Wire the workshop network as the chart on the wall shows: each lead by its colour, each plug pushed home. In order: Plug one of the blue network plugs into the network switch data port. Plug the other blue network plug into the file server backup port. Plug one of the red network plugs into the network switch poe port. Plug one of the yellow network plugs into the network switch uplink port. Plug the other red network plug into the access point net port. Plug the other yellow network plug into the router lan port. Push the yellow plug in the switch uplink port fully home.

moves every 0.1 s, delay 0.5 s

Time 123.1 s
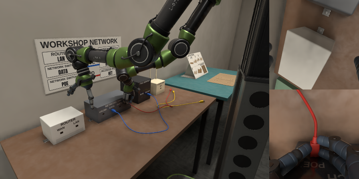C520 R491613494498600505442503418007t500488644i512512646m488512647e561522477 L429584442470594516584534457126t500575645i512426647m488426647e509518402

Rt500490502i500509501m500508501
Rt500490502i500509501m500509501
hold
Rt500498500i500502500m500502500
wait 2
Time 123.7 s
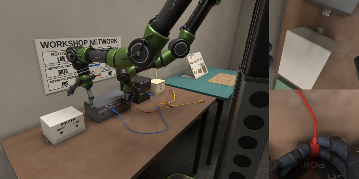C520 R491613494499600505442503418012t500485644i512514645m488515646e561522477 L430584442470594516584534457126t500575645i512426647m488426647e509518402

hold
R502497499
R503494498
R506489497
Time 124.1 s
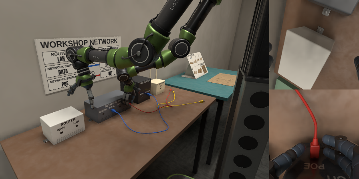C520 R491613494499600505442504418027t500477645i512521647m488522647e561522477 L430584442470594516584534457126t500575645i512426647m488426647e509517402

R509485496
R515481496500502500500
R522479498500504500500
R533479502499507501500
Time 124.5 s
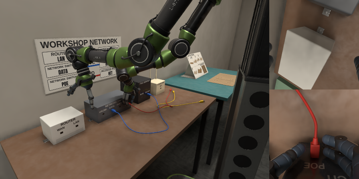C520 R491612494499600505442504418027t500478645i512521647m488521647e562522477 L430584442470594516584534457126t500575645i512426647m488426647e509518402

R544480507499510502500
R554482511498512504500
R560484515498514506500
R561486519498514507500
